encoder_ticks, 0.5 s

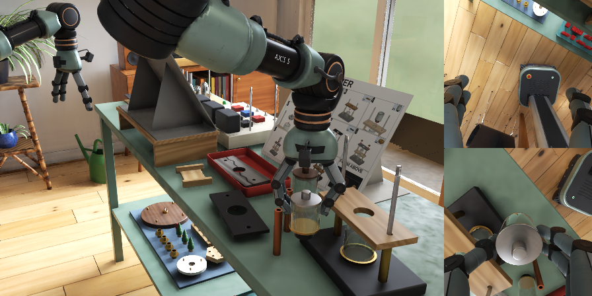R joints -16 54 84 55 -71 -120, 339 -548 146, 0 0 -100, -43 90 0, 45, tips 0 -31 145, 12 31 146, -12 30 146. L joints -4 0 110 0 -106 90, 389 238 193, 0 0 -100, 0 -100 0, 126, tips 0 75 145, 12 -74 147, -12 -74 147. Torso joints 940. Base. Camera -304 -889 525, 72 60 -36, 64 -77 0
1871,2661,3006,2676,1240,681,45,0,-31,145,12,31,146,-12,30,146,2002,2052,3304,2051,837,3073,126,0,75,145,12,-74,147,-12,-74,147,940,0,0,2048

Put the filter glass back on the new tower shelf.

2009,2673,2925,2688,1146,615,30,0,-15,141,12,17,143,-12,17,143,2001,2053,3305,2052,838,3073,126,0,75,145,12,-74,147,-12,-74,147,940,0,0,2048
